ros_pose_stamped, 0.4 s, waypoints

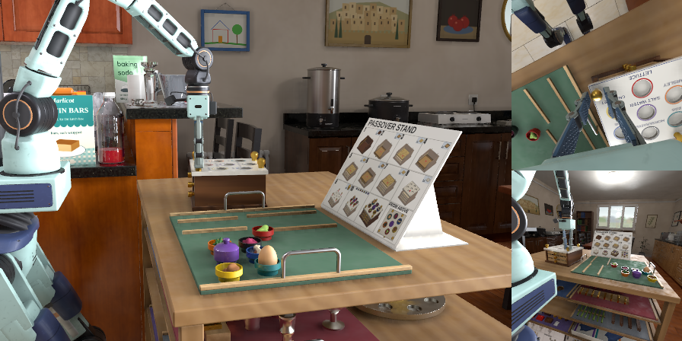R 457 93 150, 0 0 -100, 12 99 0, 33. Base. Camera 283 -1374 376, 22 96 -17, 97 -23 1
pose: {position: {x: 0.4574, y: 0.0929, z: 0.1496}, orientation: {x: -0.061, y: -0.998, z: 0.002, w: 0.000}}
gripper: {position: 0.0332}
base: {forward: 0.0000, left: 0.0000, turn_left: 0.000}

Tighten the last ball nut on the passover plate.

pose: {position: {x: 0.4577, y: 0.0930, z: 0.1496}, orientation: {x: -0.060, y: -0.998, z: -0.002, w: -0.001}}
gripper: {position: 0.0002}
